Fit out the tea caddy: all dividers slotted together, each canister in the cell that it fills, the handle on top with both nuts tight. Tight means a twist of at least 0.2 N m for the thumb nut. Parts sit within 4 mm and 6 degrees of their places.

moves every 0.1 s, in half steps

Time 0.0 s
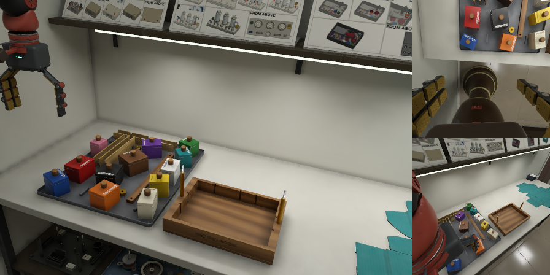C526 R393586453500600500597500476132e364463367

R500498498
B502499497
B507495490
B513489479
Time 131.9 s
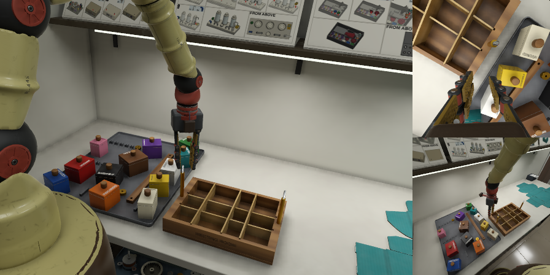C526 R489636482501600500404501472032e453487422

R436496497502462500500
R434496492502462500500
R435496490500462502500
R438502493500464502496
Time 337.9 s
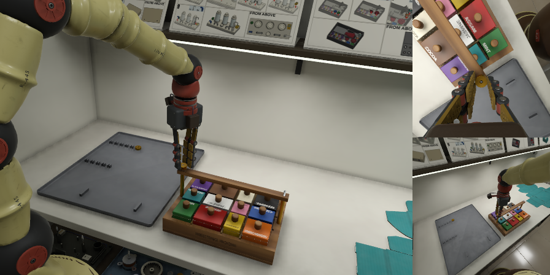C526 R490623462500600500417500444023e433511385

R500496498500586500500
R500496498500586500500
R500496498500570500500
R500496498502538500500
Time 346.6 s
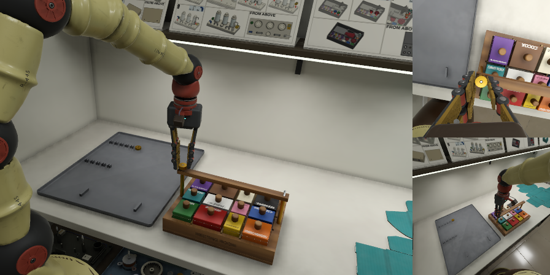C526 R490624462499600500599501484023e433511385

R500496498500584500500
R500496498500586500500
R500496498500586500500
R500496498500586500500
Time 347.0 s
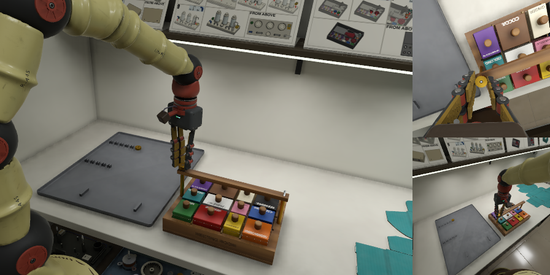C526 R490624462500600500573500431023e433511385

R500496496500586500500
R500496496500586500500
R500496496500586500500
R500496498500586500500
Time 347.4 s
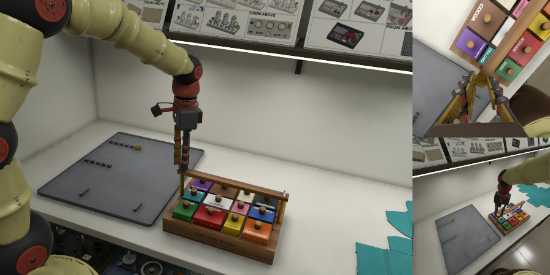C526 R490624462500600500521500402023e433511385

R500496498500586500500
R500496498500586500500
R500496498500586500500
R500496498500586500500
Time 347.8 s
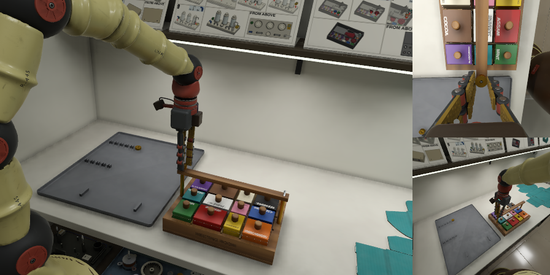C526 R490624462500600500463500407023e433511385

R500496496500586500500
R500496496500586500500
R500496496500586500500
R500496496500586500500
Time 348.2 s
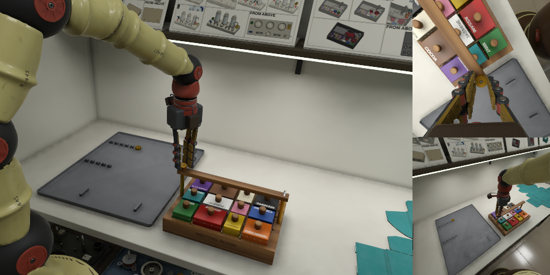C526 R490624462500600500417500444023e433511385

R500496498500586500500
R500496498500586500500
R500496498500570500500
R500496498500538500500
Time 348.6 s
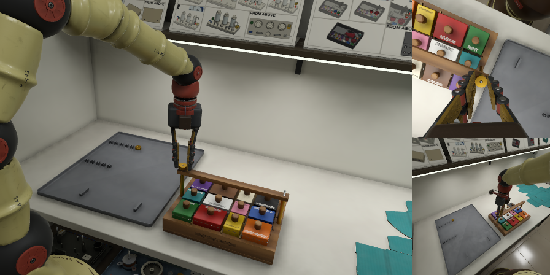C526 R489624462500600500400500497023e433511385

hold
hold
R500496498500500500515
R500496498500500500514
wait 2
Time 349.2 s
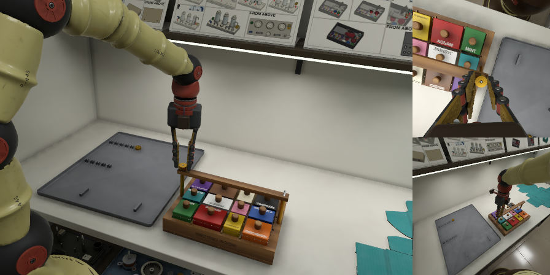C526 R489624462500600500400500503023e433511385

hold
R498498496
hold
hold
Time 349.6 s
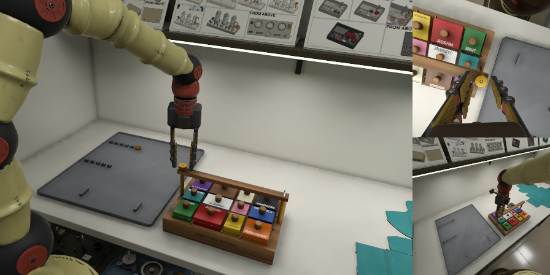C526 R489624462500600500400500502037e433511385

hold
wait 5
R500498496500486500500
R500498496500462500500
R500498496500442500500
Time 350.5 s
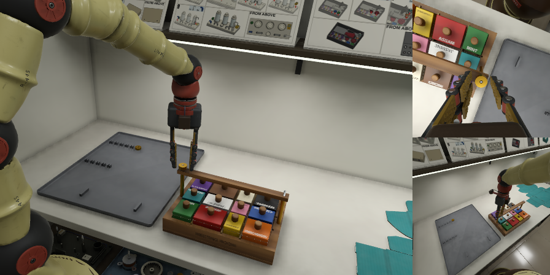C526 R489624462500600500400500491037e433511385

R500496498502434500500
R500496498502432500500
R500496496500432500500
R500496496500434500500
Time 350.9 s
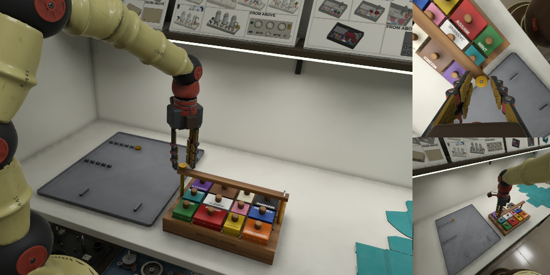C526 R490624462500600500415500447037e433511385

R500496498500434500500
R500496498500434500500
R498498496500434500500
R498498496500434500500
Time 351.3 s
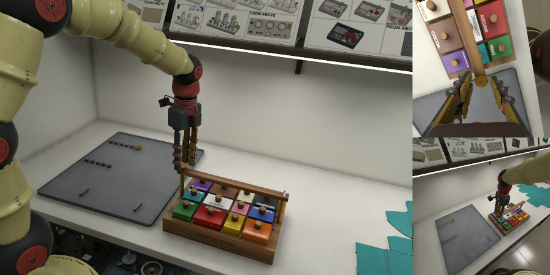C526 R490624462500600500447500415037e433511385

R498498496500432500500
R500496498500432500500
R500496498502434500500
R500496498502434500500
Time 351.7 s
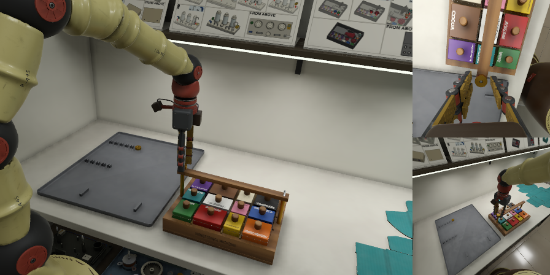C526 R489624462500600500491500400037e433511385

R500498496500434500500
R500498496500434500500
R500498498500434500500
R500496498500434500500
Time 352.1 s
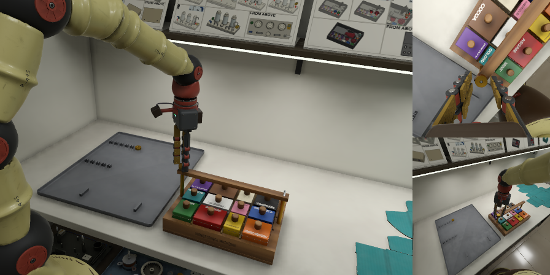C526 R490624462500600500536500407037e433511385

R500496498500432500500
R500496496500432500500
R500498496500434500500
R500496496500434500500
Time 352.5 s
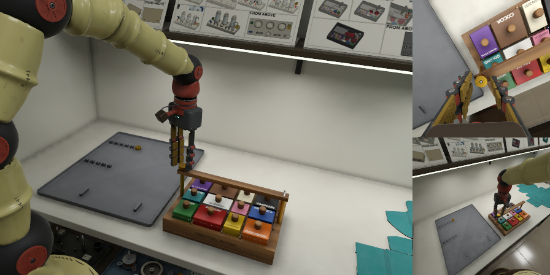C526 R490624462500600500575500433037e433511386

R500496498500434500500
R500496498502434500500
R498498498502434500500
R498498496500432500500
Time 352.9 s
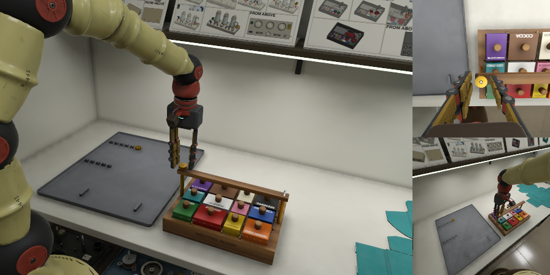C526 R490624462499600500596501474037e433511385

R500496496500446500500
R500496496500472500500
hold
hold
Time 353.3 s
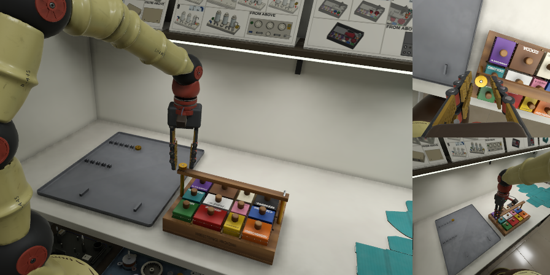C526 R490624462499600500600501498037e433511385

R500498498
hold
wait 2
R500496496500500500462
hold
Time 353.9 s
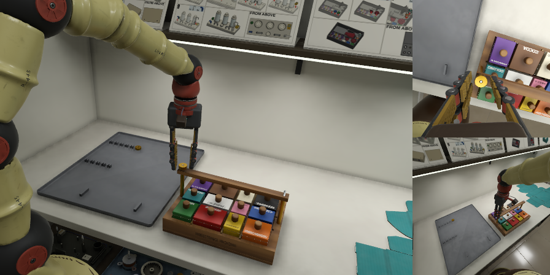C526 R490624462499600500600501498037e433511386

hold
hold
hold
hold
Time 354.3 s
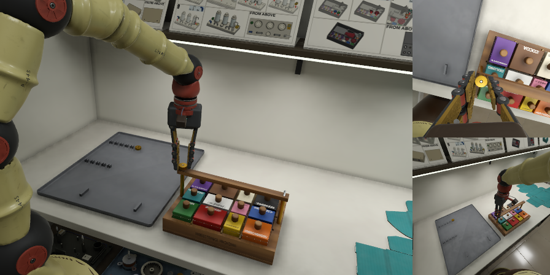C526 R490624462499600500600501498024e433511386

hold
hold
R500496498
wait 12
R498496496
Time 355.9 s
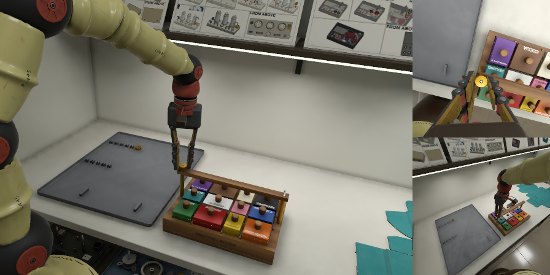C526 R490624462499600499600501498023e433511386

hold
hold
hold
hold
R500496496502518500500
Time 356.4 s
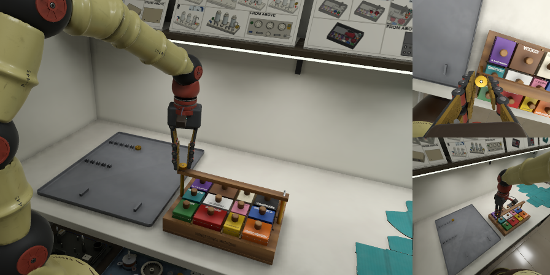C526 R490624462499600500600501498023e433511385

R500496496500550500500
R498496496500576500500
R500496498500584500500
R500496498500586500500
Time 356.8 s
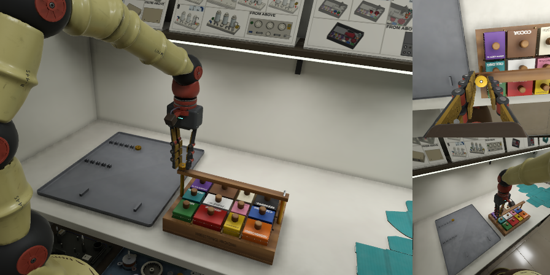C526 R490624462499600500590500455023e433511385

R500496498500586500500
R500496498500586500500
R500496498500586500500
R500496498500586500500
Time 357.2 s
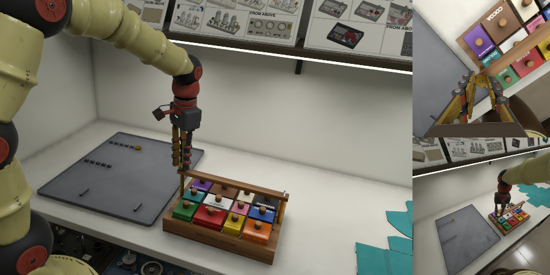C526 R489624462499600500549500413023e433511385

R500496498500586500500
R500496498500586500500
R500496498500586500500
R498496496500586500500
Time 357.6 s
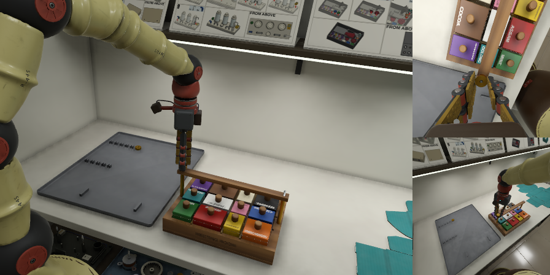C526 R489624462499600500491500400023e433511385

R498496496500586500500
R498496496500586500500
R500496496500586500500
R500496496500586500500
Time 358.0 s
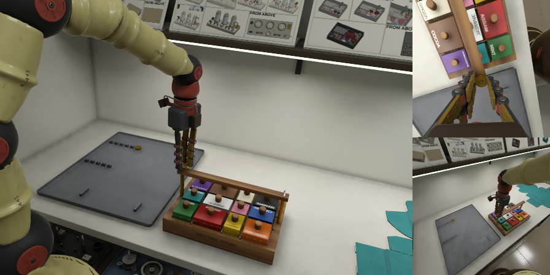C526 R489624462500600501437500422023e433511385

R500496496500586500500
R500496496500586500500
R500496496500586500500
R500496496500588500500
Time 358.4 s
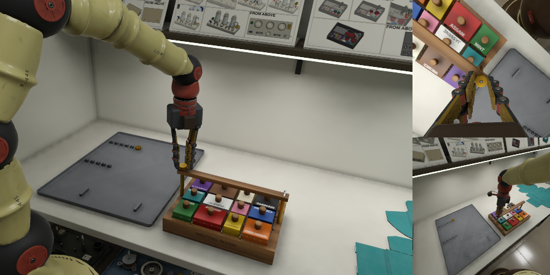C526 R489624462500600501404500471023e433511385

R498496496500570500500
R498496496500536500500
R498496496500510500500
hold
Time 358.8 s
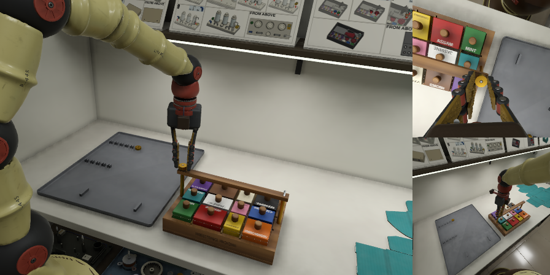C526 R489624462500600501400500503023e432511385

hold
R500496496500500500514
hold
hold
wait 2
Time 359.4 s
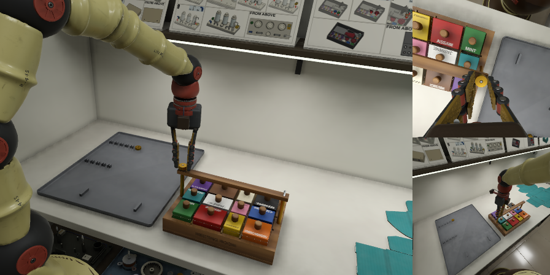C526 R490624462500600500400500503026e432511385

hold
hold
hold
R498498498
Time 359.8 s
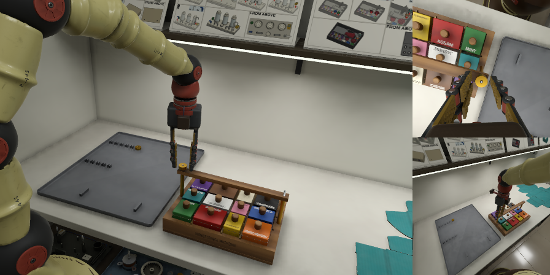C526 R490624462500600500400500503037e433511385

hold
hold
hold
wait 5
R500496498500486500500
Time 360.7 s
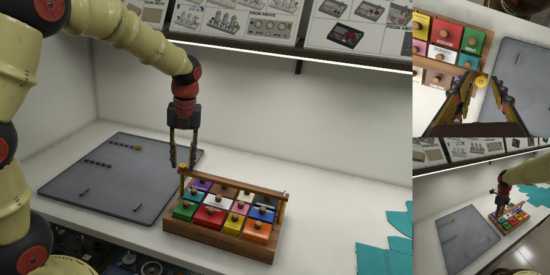C526 R489624462500600500400500502037e432511385

R500496498500462500500
R500496498500442500500
R500498496502434500500
R500498496502432500500
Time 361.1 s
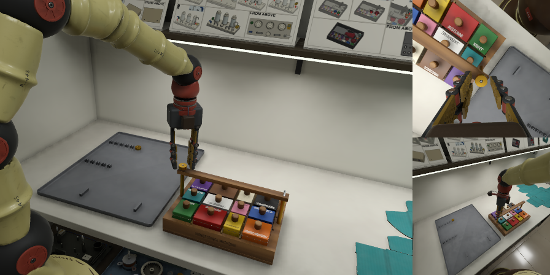C526 R489624462500600501407500464037e433511385

R500498496500432500500
R500496496500434500500
R500496498500434500500
R500496496500434500500
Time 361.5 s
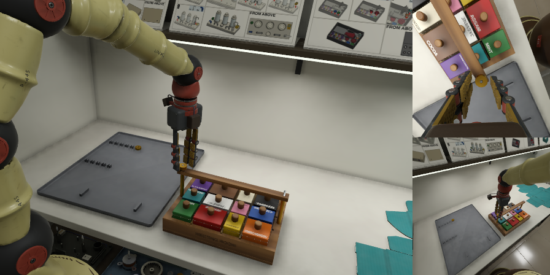C526 R489624462500600501433500426037e433511385

R500496496500432500500
R500498496500434500500
R500498498500434500500
R500498498500434500500
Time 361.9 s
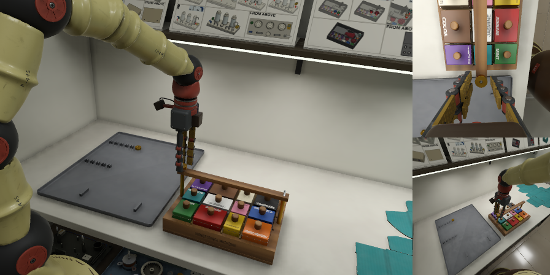C526 R490624462499600500473500404037e433511385

R500496498500432500500
R500496496502434500500
R498496496502434500500
R498496496500434500500
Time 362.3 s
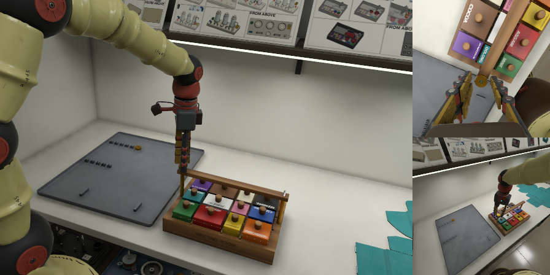C526 R489624462499600501519501402037e433511385

R500496498500432500500
R500498498500432500500
R500498496500434500500
R498498496500434500500
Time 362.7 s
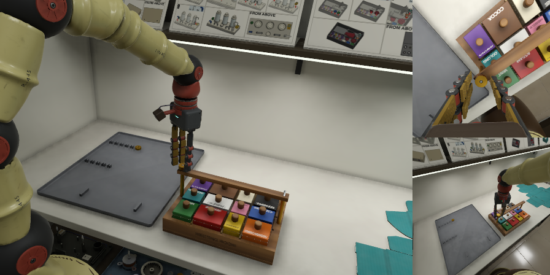C526 R490624462499600500561500421037e433511386

R500496496500434500500
R500496498500434500500
R500496498502434500500
R500498498502434500500
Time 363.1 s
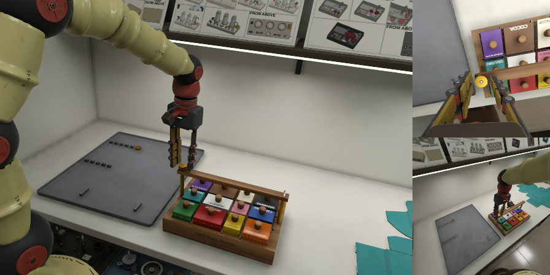C526 R490624462499600500590501457037e433511386

R500498496500432500500
R500496496500432498500
R500496498500448500500
R498496498500472500500
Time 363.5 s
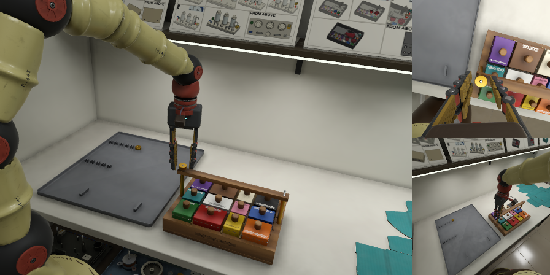C526 R490624462499600499600501496037e433511386

hold
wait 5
R500498496500500500462
hold
hold
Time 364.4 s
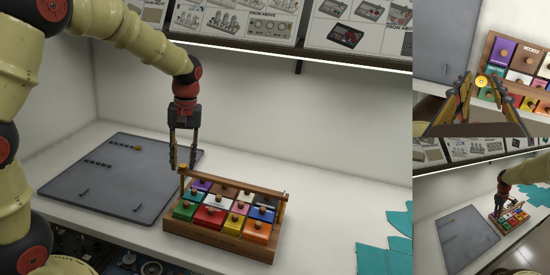C526 R490624462499600499600501498037e433511386

R500496498
hold
hold
hold
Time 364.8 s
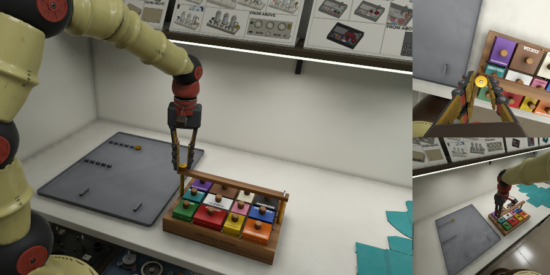C526 R490624462499600499600501498024e433511386

hold
hold
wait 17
R500496496502518500500
R500496496502550500500
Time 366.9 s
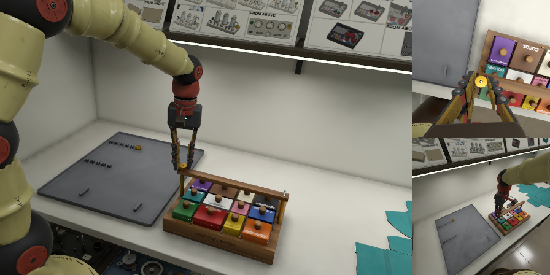C526 R490624462499600500599501490023e433511386

R500496496500576500500
R500496498500586500500
R500496498500586500500
R500496498500586500500
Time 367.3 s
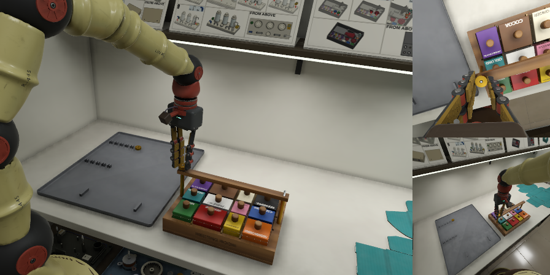C526 R490624462499600500577501436023e433511386

R500496496500586500500
R500496496500586500500
R500496496500586500500
R500496496500586500500
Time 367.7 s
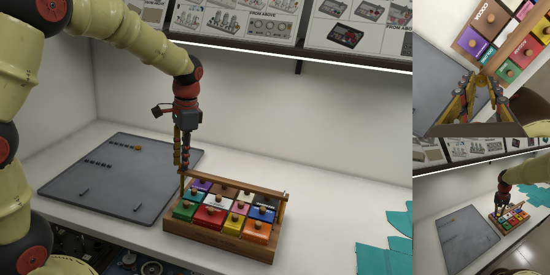C526 R489624462499600500528501404023e433511386

R500496496500586500500
R500496496500586500500
R500496496500586500500
R500496496500586500500
